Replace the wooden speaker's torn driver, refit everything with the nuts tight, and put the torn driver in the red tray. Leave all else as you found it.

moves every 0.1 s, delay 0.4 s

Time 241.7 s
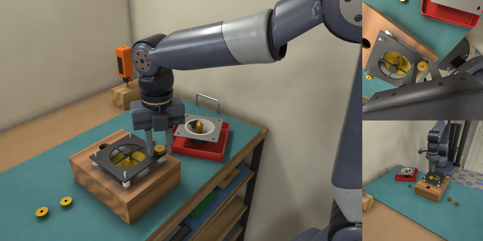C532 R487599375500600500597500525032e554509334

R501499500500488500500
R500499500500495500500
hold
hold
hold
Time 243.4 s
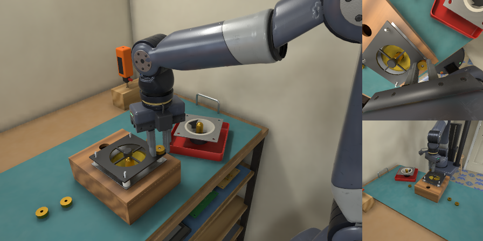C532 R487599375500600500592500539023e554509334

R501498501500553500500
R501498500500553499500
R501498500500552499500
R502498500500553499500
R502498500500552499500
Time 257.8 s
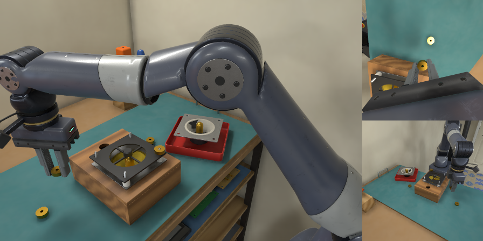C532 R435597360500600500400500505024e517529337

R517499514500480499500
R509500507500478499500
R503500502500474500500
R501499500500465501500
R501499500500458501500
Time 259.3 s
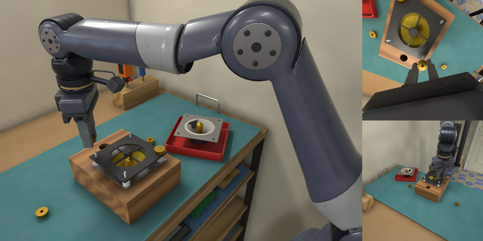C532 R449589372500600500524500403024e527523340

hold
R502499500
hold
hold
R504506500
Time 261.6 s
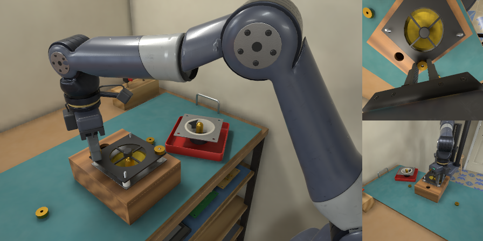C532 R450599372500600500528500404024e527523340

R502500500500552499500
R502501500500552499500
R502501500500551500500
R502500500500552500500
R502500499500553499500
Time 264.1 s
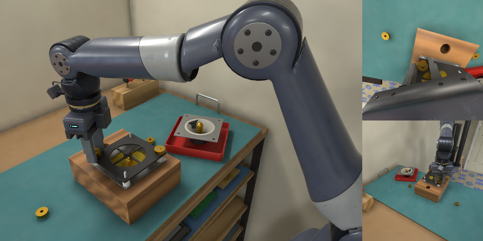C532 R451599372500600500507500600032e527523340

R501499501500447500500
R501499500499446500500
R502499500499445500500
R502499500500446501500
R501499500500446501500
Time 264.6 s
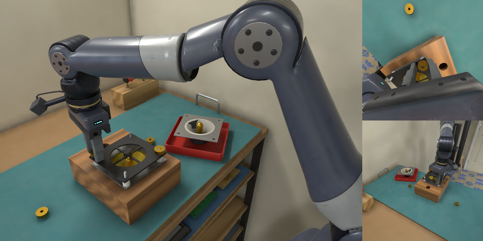C532 R450599372500600500424500565032e527523340

R501498500500446500500
R501499500500446500500
R501499500500446500500
R501499500499446500500
R501499500499446500500
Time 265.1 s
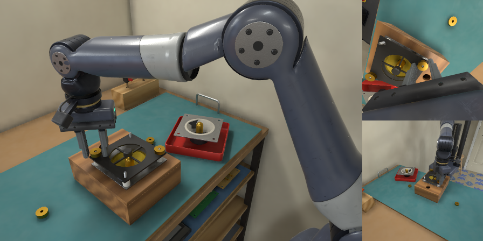C532 R450599372500600500405500469032e527523340

R502500500500446500500
R502500500500446501500
R501499500500446501500
R501499500500446500500
R501499500500446500500
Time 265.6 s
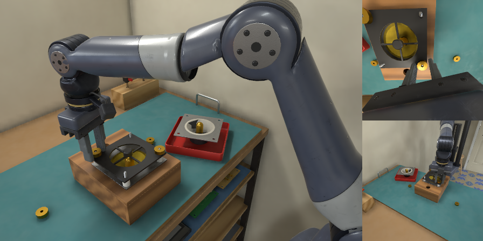C532 R450599372500600500486500401032e527523340

R501499500500446500500
R502499500500446501500
R502499500500447501500
R501499500500445500500
R501499500500446500500
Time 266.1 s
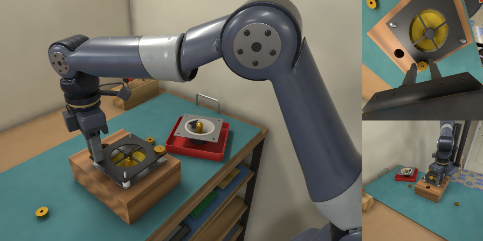C532 R450599372500600500570500429032e527523340

R501499500500446500500
R502499500500449500500
R501499500499459500500
R501499500499472500500
R501499500500486501500
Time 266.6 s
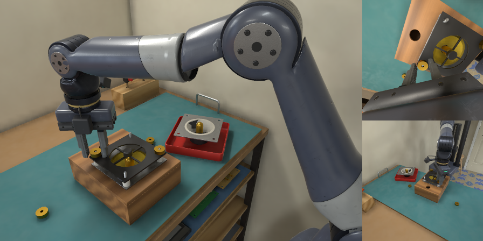C532 R450599372500600500598500522032e527523340

R502500500500495501500
R502499500
R501499500500500500468
hold
hold
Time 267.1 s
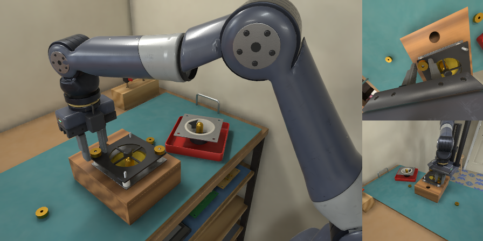C532 R450599372500600500571500570032e527522340

R501499500
hold
hold
R501499500500514500500
R501499500500528500500
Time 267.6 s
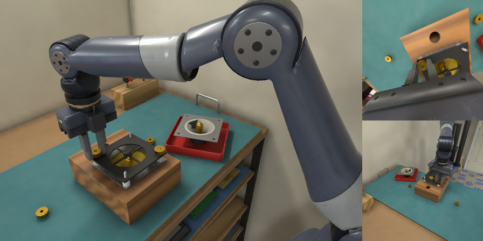C532 R451599372500600500571500570023e527523340

R501499500500541500500
R501499500500549500500
R501499500500553500500
R501499500500554499500
R501499500500555499500
R501499500500554499500
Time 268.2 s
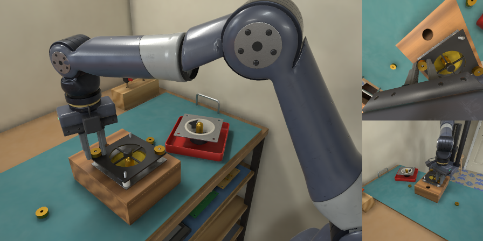C532 R451599372500600500595500530023e527522340

R501499500500553499500
R501499500500554499500
R501499500500555499500
R501499500500554499500
R501499500500554499500
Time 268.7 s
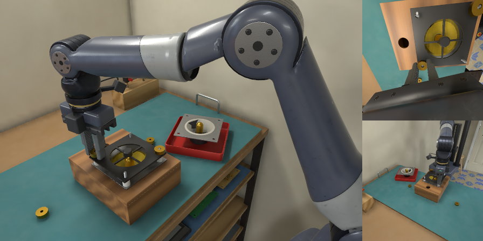C532 R450599372499600500576500436023e527522340

R501499500500555500500
R501499500500555500500
R501499500500553500500
R501499500500553500500
R501499500500555499500
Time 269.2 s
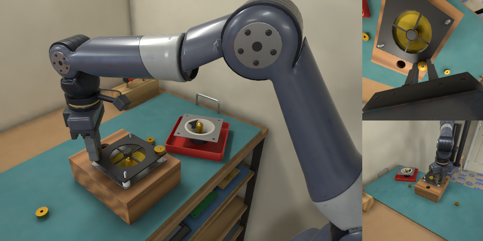C532 R450599372500600500485500401023e527523340

R501499500500554499500
R501499500500555500500
R501499500501554500500
R501499500501554499500
R501499500500553499500
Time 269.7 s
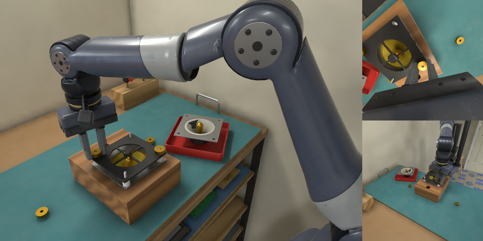C532 R450599372500600500408500461023e527523340

R501499500500555500500
R501499500500555500500
R501499500500554500500
R501499500500554500500
R501499500500553499500
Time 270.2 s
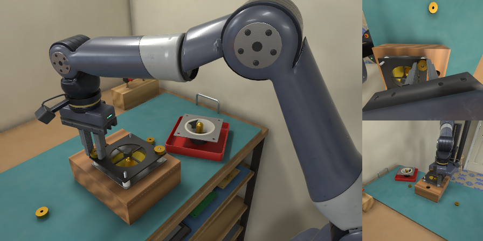C532 R451599372500600500418500557023e527522340

R501499500500541499500
R501499500500528500515
R501499500500514500509
hold
hold
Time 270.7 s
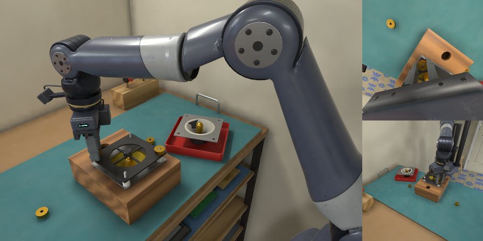C532 R451599372500600500502500600023e527523340

R501499500500498500500
R501499500500488500500
R502499500500474500500
R502500500500461500500
R501499500500453501500
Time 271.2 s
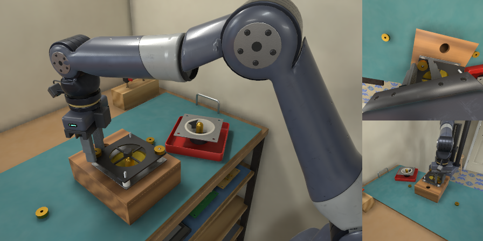C532 R450599372500600500519500598032e527523340

R501499500500448501500
R501499500500447500500
R501499500500448500500
R501499500499448500500
R502499500499448500500
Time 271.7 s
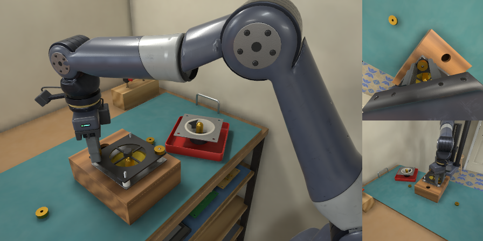C532 R450599372500600500458500591032e527522340

R502500500500447500500
R501499500500448501500
R501499500499448501500
R501499500500448500500
R501499500500448500500
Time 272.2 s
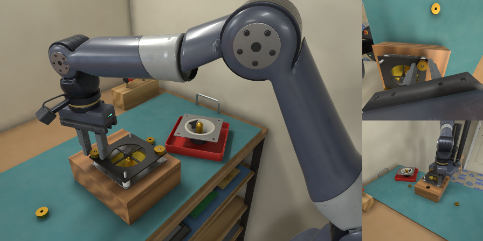C532 R450599372500600500401500514032e527523340

R501499500500447500500
R502499500500447500500
R502499500500448500500
R501499500499448501500
R501499500499448501500
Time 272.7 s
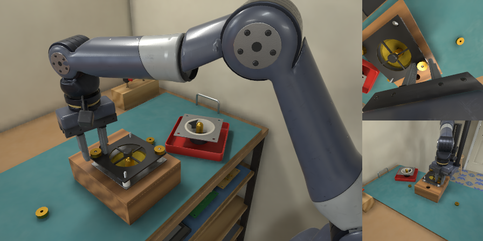C532 R450599372500600500433500426032e527523340

R501499500500449500500
R501499500500447500500
R501500500500448500500
R502499500500448501500
R502499500500448501500
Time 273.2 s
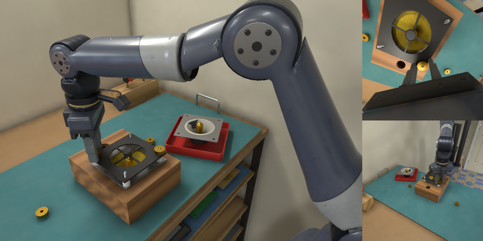C532 R450599372500600500524500403032e527523340

R502499500500447500500
R501499500500448500500
R501499500500448501500
R501499500500451501500
R501499500500470500500
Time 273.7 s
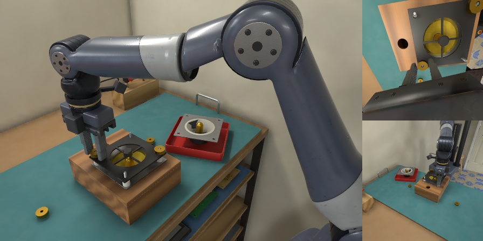C532 R451599372500600500594500466032e527523340

R501499500500489500500
hold
hold
R502499500500492500500
R501499500500484500468
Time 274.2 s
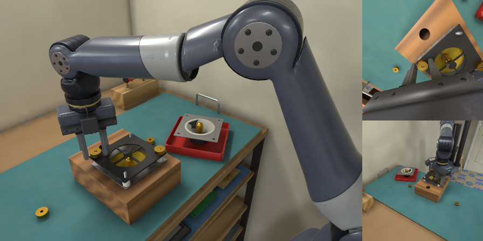C532 R450599372500600500592500540032e527523340

R501499500500488500500
R501500500500495500500
hold
hold
hold
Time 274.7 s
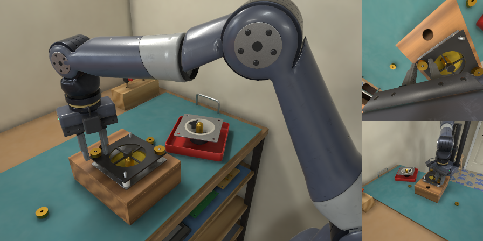C532 R450599372500600500584500554028e527523340

R501500500500513500500
R501500500500527500500
R501500500500540500500
R501500500500548500500
R501500500500551500500
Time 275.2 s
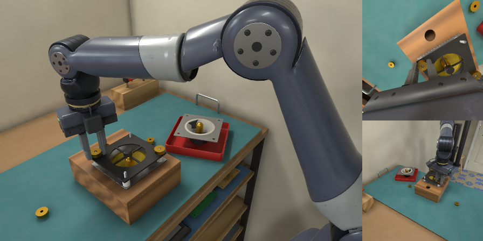C532 R450599372500600500587500549023e527523340

R501500500500552500500
R501500500500553500500
R501500500500552500500
R501500500500553500500
R501500500500552499500
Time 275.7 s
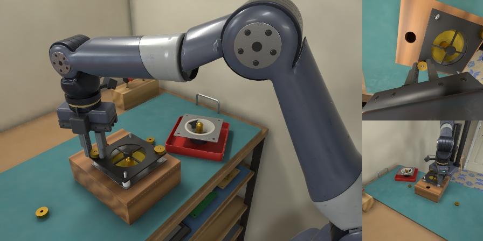C532 R450599372500600500590500457023e527523340

R501500500500552499500
R501499500500553500500
R501500500500553500500
R501500500501552500500
R501500500501552500500
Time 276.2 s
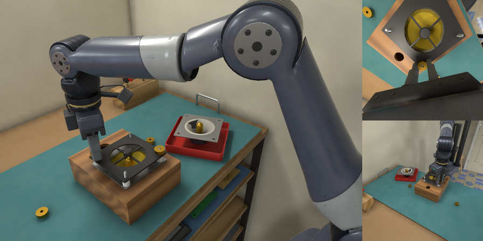C532 R450599372500600500513500401023e527523340

R501500500500552499500
R501499500500551499500
R501499500500552500500
R501499500501553500500
R501499500501553500500
